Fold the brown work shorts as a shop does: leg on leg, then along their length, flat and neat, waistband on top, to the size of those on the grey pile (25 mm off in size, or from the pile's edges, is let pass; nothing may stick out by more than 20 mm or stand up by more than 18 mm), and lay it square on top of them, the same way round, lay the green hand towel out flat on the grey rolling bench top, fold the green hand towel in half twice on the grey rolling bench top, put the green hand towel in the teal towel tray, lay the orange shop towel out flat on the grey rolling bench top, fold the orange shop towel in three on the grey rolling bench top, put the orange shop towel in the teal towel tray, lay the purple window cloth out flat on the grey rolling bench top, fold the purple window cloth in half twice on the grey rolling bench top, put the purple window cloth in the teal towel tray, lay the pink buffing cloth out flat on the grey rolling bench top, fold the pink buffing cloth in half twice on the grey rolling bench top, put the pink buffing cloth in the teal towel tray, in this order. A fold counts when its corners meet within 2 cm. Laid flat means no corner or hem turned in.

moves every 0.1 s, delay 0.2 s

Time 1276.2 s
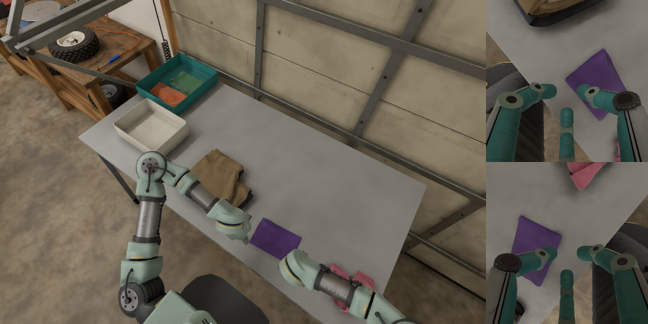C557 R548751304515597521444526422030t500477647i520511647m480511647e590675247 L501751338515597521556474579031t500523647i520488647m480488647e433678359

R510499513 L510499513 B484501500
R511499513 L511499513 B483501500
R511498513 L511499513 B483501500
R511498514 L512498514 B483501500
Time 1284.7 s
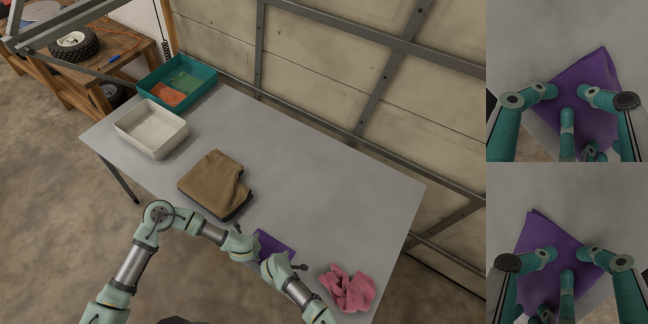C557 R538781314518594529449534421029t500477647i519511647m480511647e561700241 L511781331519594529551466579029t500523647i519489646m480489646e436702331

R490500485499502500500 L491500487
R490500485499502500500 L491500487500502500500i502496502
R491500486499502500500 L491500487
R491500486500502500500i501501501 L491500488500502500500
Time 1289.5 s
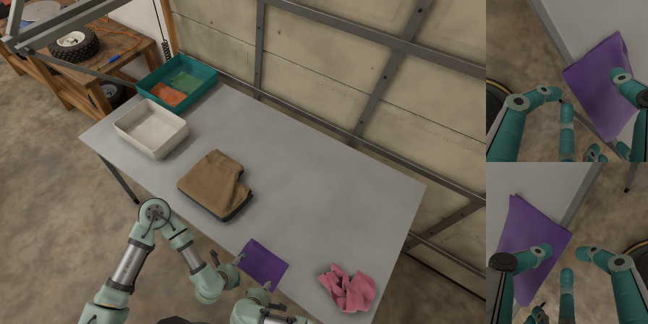C557 R521780289529587540449549430032t500469648i517510647m482510647e560695240 L494780309530587540550450571050t500567648i514492647m487492647e433698331

Rt500491501i497498499 Lt500504500
Rt500491501 Lt500503500
Rt500491500m501499500 Lt500503500
Rt500491500 Lt500504499
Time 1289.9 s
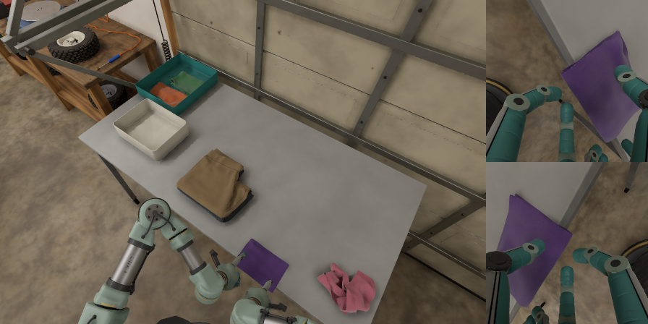C557 R521780289529587540449549430034t500457650i514508647m486508646e560695240 L494780309530587540550450571053t500573648i514492647m487492647e433698331

Rt500491500
Rt500491500 Lt500503499
Rt500491499 Lt500502500
Rt500491499
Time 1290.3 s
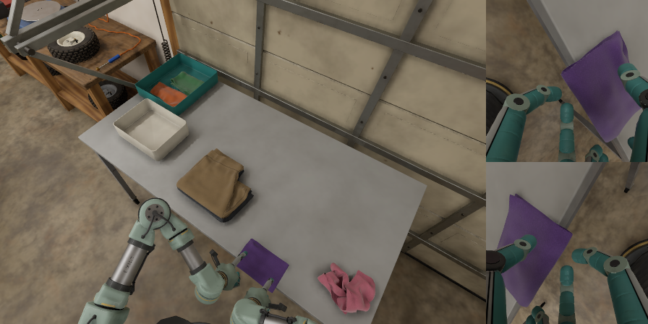C557 R521780289529587540449549430041t500446650i514508647m486508647e560695240 L494780309530587540550450571056t500576647i514492647m487492647e433698331

Rt500491499 L499500499t500502500
R500504499t500491498 L500504499t500503500
R500510500t500493499e499507504 L500509500t500503499
R500518501t500495499 L500516501t500503499
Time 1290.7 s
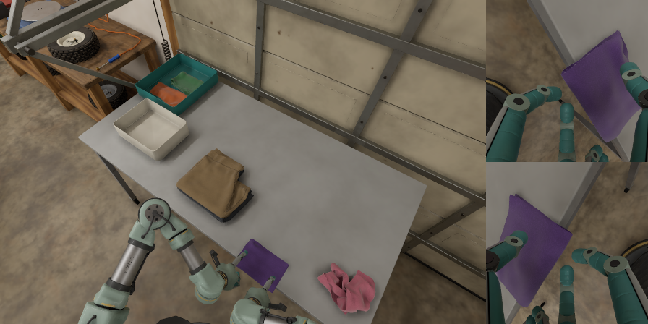C557 R522780289529587540449550430048t500435648i514508647m486508647e560695240 L494780309530587540550450571058t500579647i514492647m487492647e433698331

R501522503t500497500 L501520503501500500500t500503499
R503522505t500497500 L504520505e506515500
R505517509 L507516508t500501500
R507508512t500497500 L509509510
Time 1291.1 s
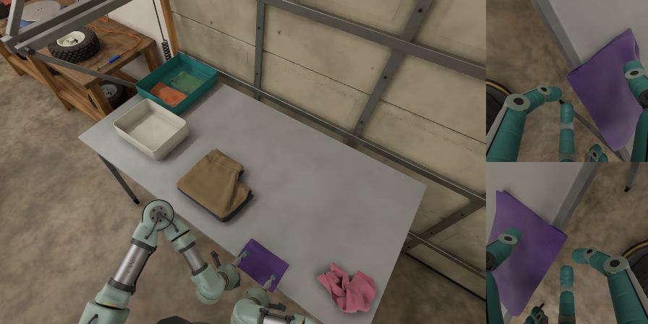C557 R522788290529587540449549430052t500429648i514508647m486508647e560700242 L495787310529587540550450570060t500583646i514492647m487492647e435703331

R508502513t500497500 L509503512
R509497512t500497499 L509496512
R508494509t500497499 L508492510
R506489506t500497499 L506488506
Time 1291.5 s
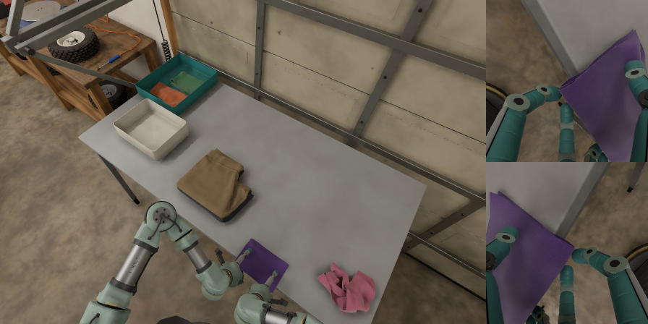C557 R525790295529587540449549430054t500426647i514508647m486508647e560703242 L498790314529587541550450570060t500583646i514492647m487492647e435705331

R503486503t500498500 L503486503
R501485501 L501484501
R500486499t500499500 L500485500
R500487500t500498500 L500488500
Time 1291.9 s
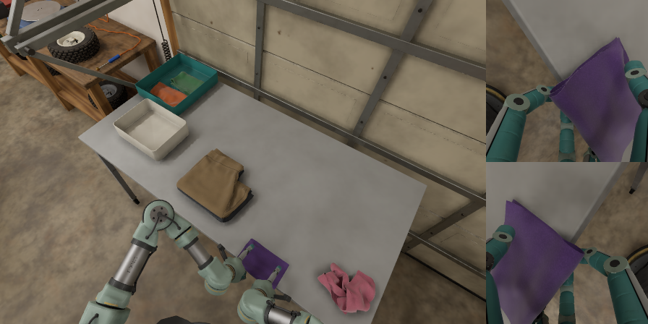C557 R527786297529587540449549430056t500423647i514508647m486508647e561700241 L500785316530587540550450570060t500583646i514492647m487492647e434703331

R499490500 L500491500
R499494500t500498500 L499495499500500501500
Rt500497499
R500498499t500497499
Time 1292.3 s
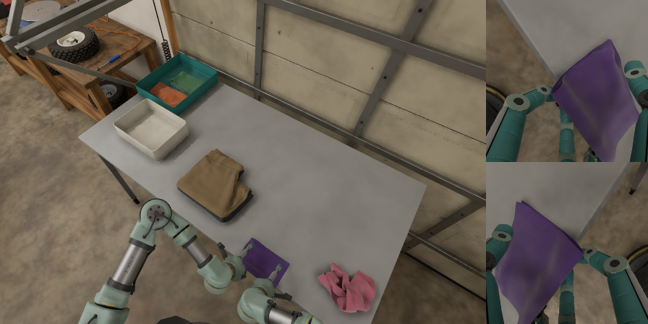C557 R527783297529587540449549430058t500421647i514508647m486508647e561698240 L500782317529587540551450570060t500583646i514492647m487492647e433700331

Rt500497499e498498501
hold
hold
hold
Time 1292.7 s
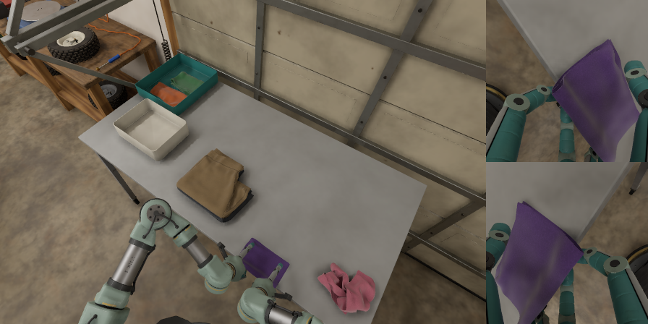C557 R527782297529587540449550430060t500418646i514508647m486508647e561697240 L500782317529587540551450570060t500583646i514492647m487492647e433700331

R499499499 Lt500498500
Lt500490503
Lt500490503
Lt500490503
Lt500489502
Lt500489502
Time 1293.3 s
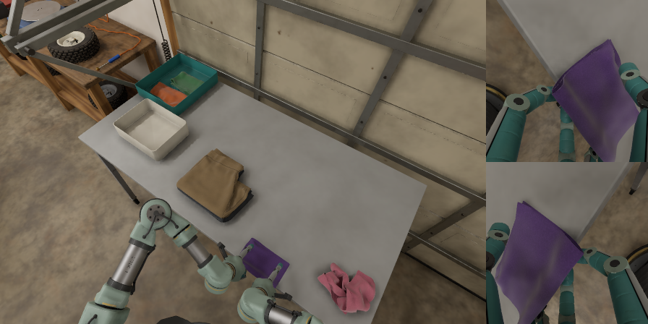C557 R527782297529587540449549430060t500417646i514508647m486508647e561697240 L500782317529587540551450570054t500574648i514492647m487492647e433700331

Lt500489502
Lt500489501
Lt500489501
Lt500489501
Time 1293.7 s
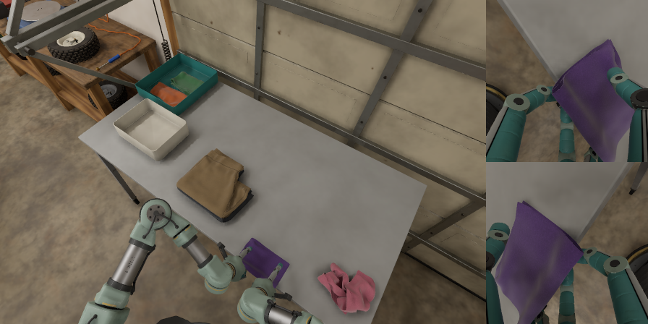C557 R527782297529587540449549430060t500417646i514508647m486508647e561697240 L500782317529587540551450570046t500561651i514492647m487492647e433700331

Lt500489500
Lt500489500
Lt500490499
Rt500503500 Lt500492500
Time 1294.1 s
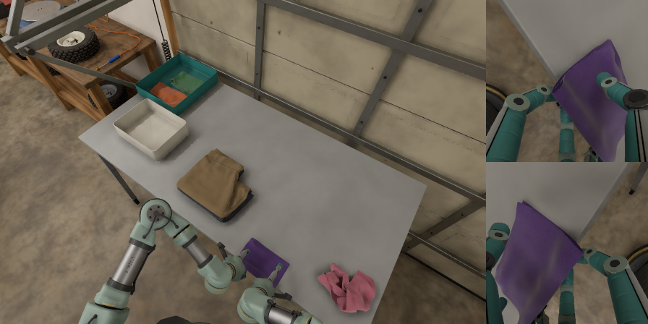C557 R527782297529587540449549430060t500417646i514508647m486508647e561697240 L500782317529587540551450570036t500547652i514492647m487492647e433700331

Rt500510503 Lt500493500
Rt500510503 Lt500493500
Rt500510503 Lt500493500
Rt500511502 Lt500493499
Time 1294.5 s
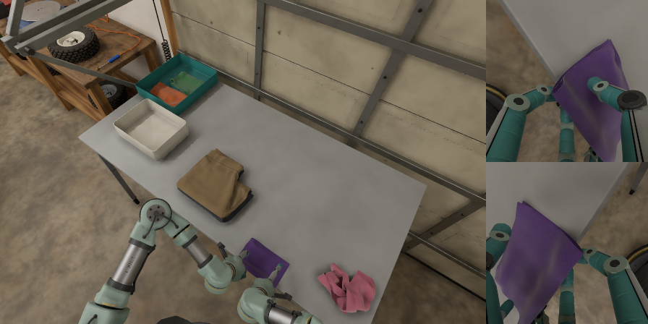C557 R527782297529587540449549430058t500421646i514508647m486508647e561697240 L500782317529587540551450570030t500537651i514492647m487492647e433700331

Rt500511502 Lt500493499
Rt500511502 Lt500493499
Rt500511501 Lt500494499
Rt500511501 Lt500494499
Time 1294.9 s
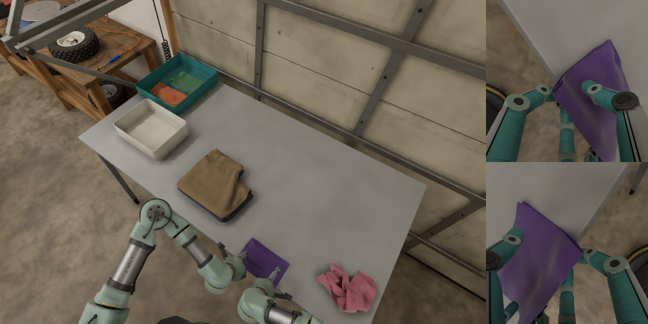C557 R527782297529587540449549430047t500437650i514508647m486508647e561697240 L500782317529587540551450570023t500528651i514492647m487492647e433700331

Rt500511500 Lt500494499
Rt500510500 Lt500494499
Rt500509500 Lt500494499
Rt500508500 Lt500494499
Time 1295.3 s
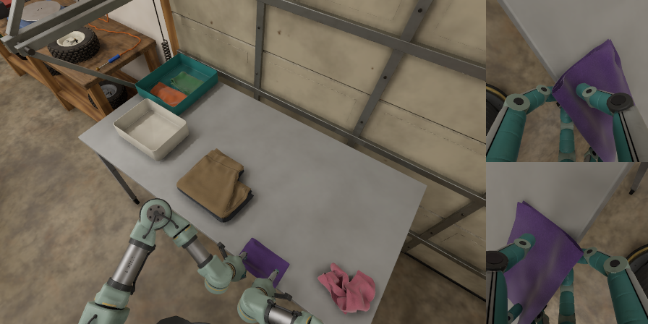C557 R527782297529587540449549430038t500450651i514508647m486508647e561697240 L500782317529587540551450570018t500520649i514492647m487492647e433700331

Rt500507500 Lt500494499
Rt500507500 Lt500494498
Rt500506500 Lt500494498
Rt500506500
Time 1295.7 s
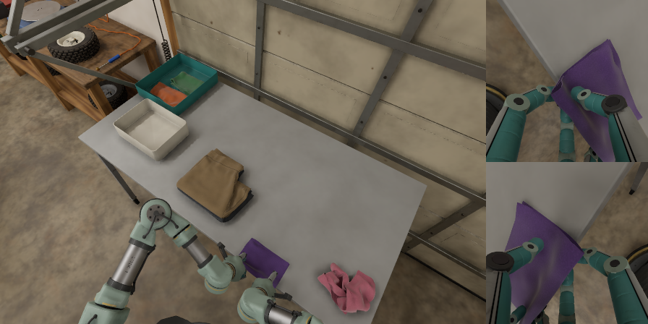C557 R527782297529587540449549430032t500460651i514508647m486508647e561697240 L500782317529587540551450570014t500513648i514492647m487492647e433700331

Rt500506500
Rt500506500
Rt500506499
Rt500507499
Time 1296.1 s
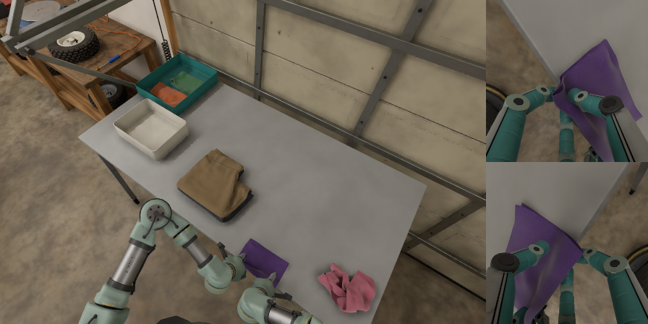C557 R527782297529587540449549430027t500468651i514508647m486508647e561697240 L500782317529587541551450570012t500510647i514491647m487492647e433700331

Rt500507499
Rt500506499
Rt500515496i496497500m504498500 Lt500494499i496503500m505503499
hold
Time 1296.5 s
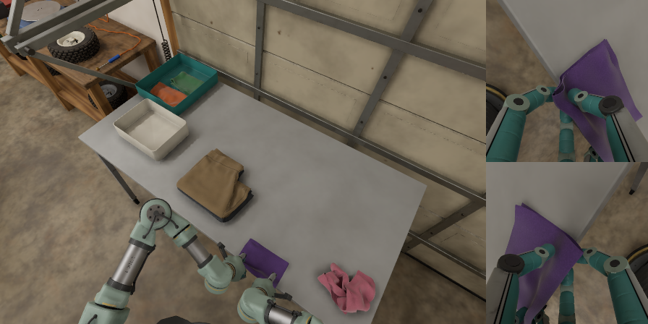C557 R527782297529587540449549430021t500476650i514508647m486508647e561697240 L500782317529587541551450570012t500510647i514491647m487492647e433700331

Rt500511498i496497500m504498500 Lt500497499m505504500
Rt500506499i495498500m505497500 Lt500498498i495505499m505505499
Rt500506500i495497500 Li495505499m506505499
Rt500507499i495497499m505497499 Li494505499m506505499
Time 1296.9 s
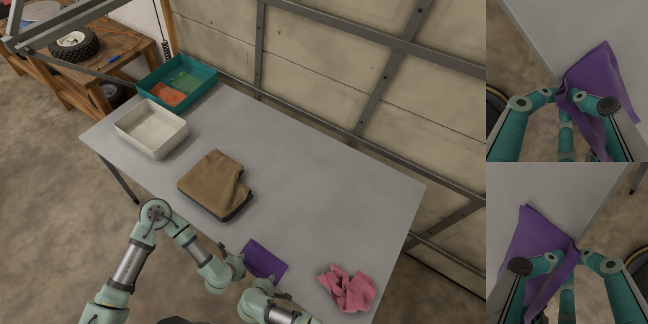C557 R527782297529587540449550430007t500489647i510506647m490506647e561697240 L500782317529587541551450570009t500510648i512492648m490492648e433700331

Rt500502499i494496499m506496499 Li494504499m506505499
Rt500502498i497497499m506495499 Lt500497499i493505499m507505499
Rm506495499 Li493505499m508506498
Rt500505498i497497498m505496498 Li492506498
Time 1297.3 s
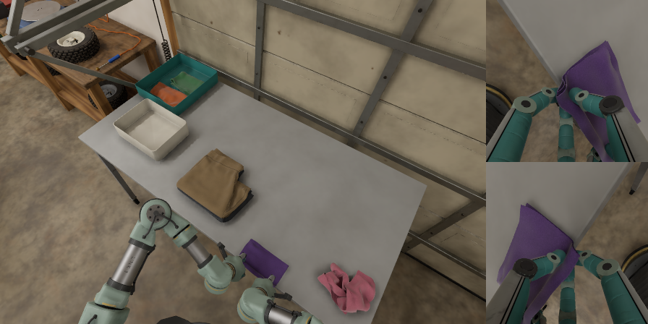C557 R527782297529587540449550430004t500489649i507506648m493506648e561697240 L500782317529587541551450570005t500512648i509494648m493494649e433700331

Rt500509497i493495496m506495496 Lt500493497i493505496m507506495
Rt500512495i488492493m510493493 Lt500488495i489507492m511508492
R500498499t500514493i486490491m513491491 L499498500t500485493i485509489m515511489
R500496499 L499496500i485510490
R500492499 L499493499
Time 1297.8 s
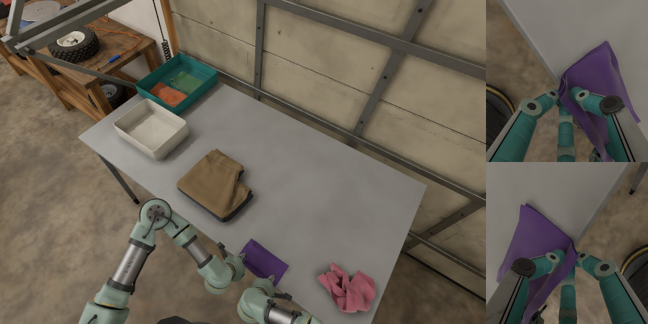C557 R527782297529587540449550430001t500489648i506505648m495505648e561697240 L500782317529587541551450570001t500512649i506495649m496495649e433700331

R500489500 L499490499
R500486501 L499487499
R501483501 L499484500501500500500
R502478502501500499500 L501480502e497485498
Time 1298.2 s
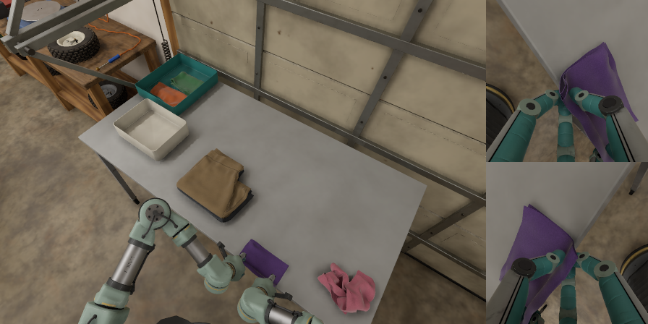C557 R527780297529587540449549430000t500489648i505505648m496505648e561695239 L500780317529587540551450570000t500512648i505495648m496495648e432698331

R503473503 L504474505501500499500
R504470506502500499500 L507470509
R507469509 L507470512501500499500
R509470510501500499500 L508470513501500499500
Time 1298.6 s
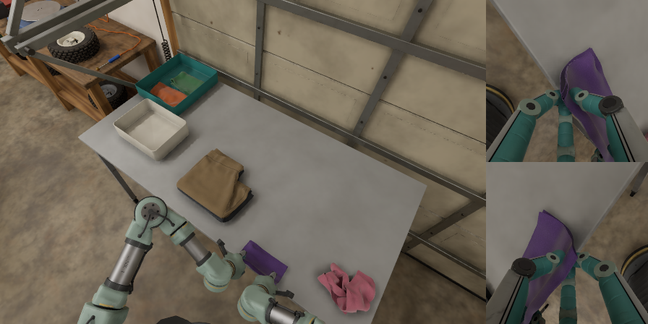C557 R528772299530586541450551430000t500489648i505505648m496505648e561689237 L501772318529586541551449570000t500512648i505495648m496495648e431692330

R510471511501500499500 L509471512
R511471512501500499500 L509471512501500499500
R512470513502500499500 L509470513502500499500
R512468515502500499500 L510469514502500499500
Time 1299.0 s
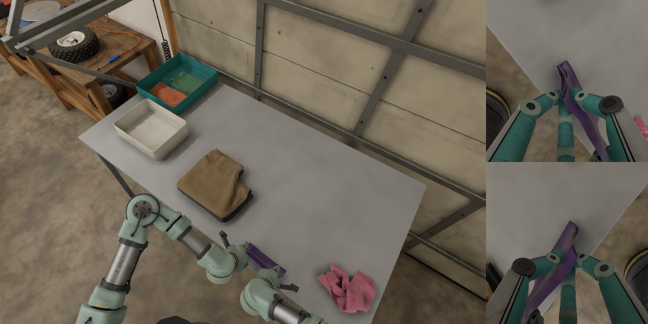C557 R531762303530585542450552431000t500489648i505505648m496505648e561683234 L504762323530586542550448569000t500512648i505495648m496495648e428687329

R512468517502500499500 L511468515502500499500
R512469520502500499500e494488498 L512468517502500498500
R512470521503500499500 L512468520502500498500e499487494
R512472522503500499500 L513470523502500498500
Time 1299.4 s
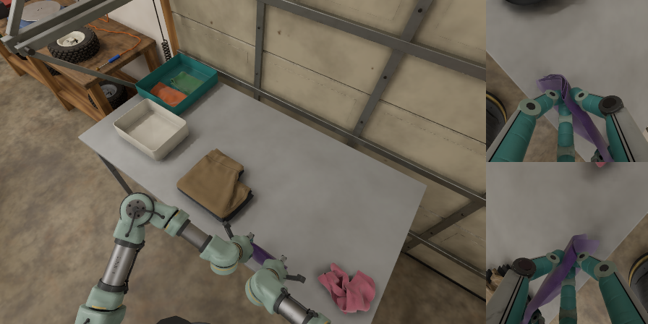C557 R536751309531584544451554432000t500489648i505505648m496505648e560679231 L508751328531584544550446568000t500512648i505495648m496495648e427681327

R513474523503500499500 L513471524502500499500
R516476525503500499500 L515474526502500499500
R518477527503501499500 L517476529503501498500
R518478530503502500500 L518478532503503498500
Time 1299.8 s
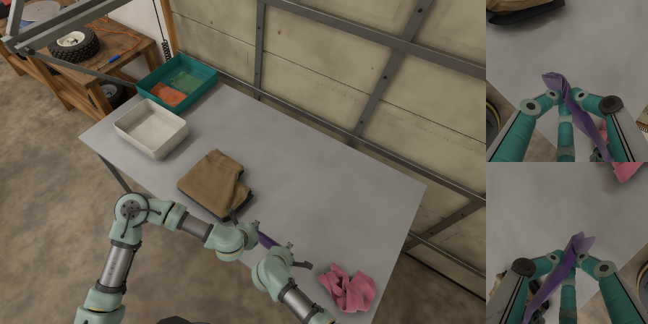C557 R540741318532582547451557434000t500489648i505505647m496505648e557676232 L513741337533583546549444567000t500512648i505495648m496495648e427678326

R516480533504503500500 L517481535502504498500
R515482536504503500500 L516483537502504498500
R513483536504503500500 L516485539502504498500
R513485536504503500500 L515487539503503498500
